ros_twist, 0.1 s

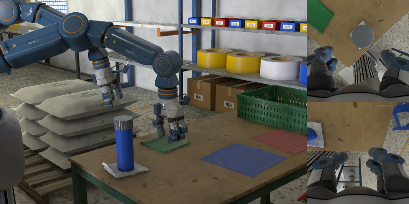R 449 -598 206, 1 1 -100, -4 -100 -1, 40, tips 0 -32 116, 15 31 117, -15 30 117. L 439 -309 264, 18 -17 -97, -69 -73 0, 95, tips 0 60 116, 16 -58 117, -16 -58 118. Camera -348 -1527 633, 60 76 -26, 78 -63 -2

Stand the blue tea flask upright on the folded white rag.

right_twist: {linear: {x: 0.000, y: 0.000, z: 0.000}, angular: {x: 0.00, y: 0.00, z: 0.00}}
right_gripper: {position: 0.040}
right_thumb: {thumb_x: 0.000, thumb_y: 0.000, thumb_z: 0.000}
right_index: {index_x: 0.000, index_y: 0.000, index_z: 0.000}
right_middle: {middle_x: 0.000, middle_y: 0.000, middle_z: 0.000}
left_twist: {linear: {x: -0.053, y: 0.186, z: 0.051}, angular: {x: 0.00, y: 0.00, z: 0.00}}
left_gripper: {position: 0.096}
left_thumb: {thumb_x: 0.000, thumb_y: 0.000, thumb_z: 0.000}
left_index: {index_x: 0.000, index_y: 0.000, index_z: 0.000}
left_middle: {middle_x: 0.000, middle_y: 0.000, middle_z: 0.000}
